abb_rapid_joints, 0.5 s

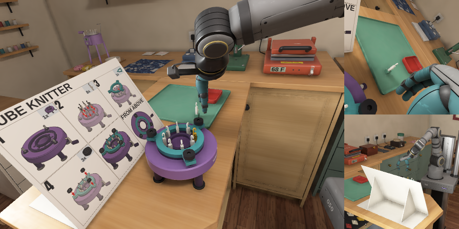R joints 27 12 21 94 -43 70 88, 476 -158 174, 0 1 -100, 15 -99 0, 44, tips 13 11 104, 18 68 106, 3 68 105. Torso joints 539. Base. Camera 439 299 425, 23 -82 -52, -97 -20 -11
MoveAbsJ [27.2,11.7,21.4,94.1,-42.6,70.0,88.4], vmax, fine, tool0;
g_MoveTo 44.2;
Set_thumb [12.7,11.0,104.4];
Set_index [17.7,67.6,105.6];
Set_middle [3.5,67.9,105.3];
Set_torso [539.1];
Set_base [0.0,0.0,0.0];

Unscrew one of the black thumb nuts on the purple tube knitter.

MoveAbsJ [21.3,23.2,18.9,81.2,-43.9,85.9,106.2], vmax, fine, tool0;
g_MoveTo 44.5;
Set_thumb [12.8,10.9,104.1];
Set_index [17.7,67.8,105.6];
Set_middle [3.5,68.0,105.3];
